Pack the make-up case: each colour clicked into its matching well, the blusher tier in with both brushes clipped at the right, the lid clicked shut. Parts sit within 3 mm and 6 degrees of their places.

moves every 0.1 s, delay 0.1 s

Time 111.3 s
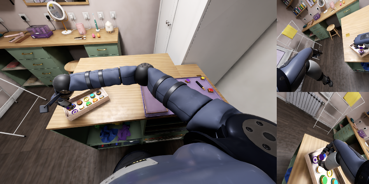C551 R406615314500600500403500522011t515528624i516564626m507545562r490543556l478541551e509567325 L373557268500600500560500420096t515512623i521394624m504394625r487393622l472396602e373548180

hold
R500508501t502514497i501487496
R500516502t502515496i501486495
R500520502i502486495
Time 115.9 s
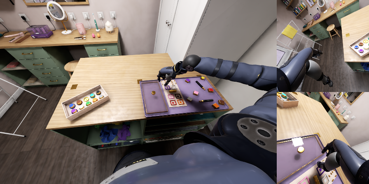C551 R548612361499600501437499578019t515523625i515571625m507544574r490540566l479539559e626553293 L373556268500600500560500420096t515512623i521394624m504394625r487393622l472396602e372548180

R558501519499508499500
R558500519500508499500
R557500519500508500500
R558500519500508500500
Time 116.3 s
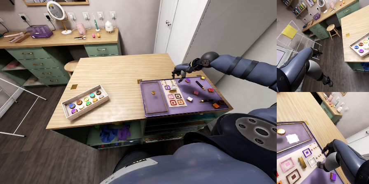C551 R570612368500600500446500584020t515522625i515571625m507544574r490540566l479539559e629550285 L373556268500600500560500420096t515512623i521394624m504394625r487393622l472396602e372548180

R558500519500508500500e504500491
R557500519500507500500e503502494
R557500519500507499500e501502498
R558500519500508499500
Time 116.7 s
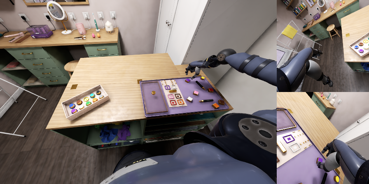C552 R595612376499600500456500590020t515522625i515571625m507544574r490540566l479539559e631550281 L373556268500600500560500420096t515512623i521394624m504394625r487393622l472396602e372549180

R557501518500508500500
R555503517501508500500
R550505516501507499500
R540508513500505499500
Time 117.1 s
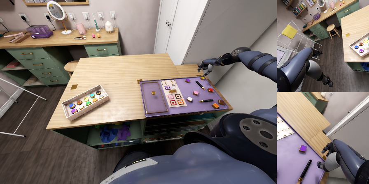C551 R623613385499600500468499595020t515522625i515571625m507544574r490540566l479539559e629551285 L373557268500600500560500420096t515512623i521394624m504394625r487393622l472396602e372548180

R527510510500504499500
R514509505
R506506502
hold
